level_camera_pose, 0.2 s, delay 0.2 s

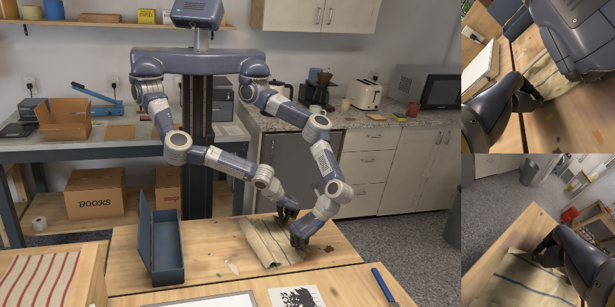R 239 745 983, 0 100 0, 96 0 27, 0, tips 14 39 125, 17 52 126, 6 45 62, -10 43 56, -22 42 51. L 267 751 850, 6 100 2, 96 -7 27, 0, tips 13 -39 126, 18 -51 126, 7 -44 69, -10 -40 61, -21 -40 56. Base. Camera 777, 2 44 90, 100 -5 0
R560686496500600500596500527000t500500500i500500500m500500500r500500500l500500500 L567688463506600502596493527000t500500500i500500500m500500500r500500500l500500500 B500500500

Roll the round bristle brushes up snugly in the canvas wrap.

R558683495t502514495i502487495m500499501 L568683463500600500596500527000t503482494i502514495m500500495r500500497l500499497
